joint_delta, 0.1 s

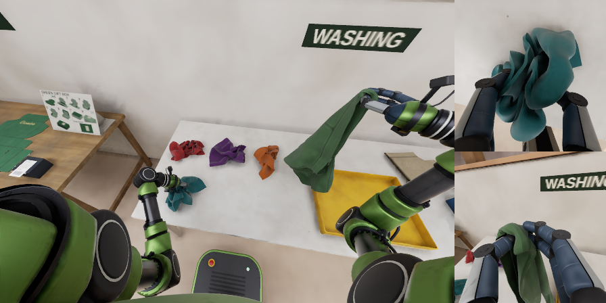R joints 41 37 130 96 -99 83, 554 -332 640, 94 28 -17, 29 -96 0, 0, tips 0 -15 143, 12 -3 144, -12 -4 145. L joints 31 -6 110 46 -102 83, 436 325 89, 19 -1 -98, 28 -96 7, 22, tips 0 17 143, 12 -16 146, -12 -29 145. Torso joints 670. Base. Head 8 52. Camera 108 9 889, 61 9 -79, 14 -99 0

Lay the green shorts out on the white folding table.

R500500501500501500500t500525486i500482489m500480487 L572525464509487464485t500473486i500527488m500518495 B500500500
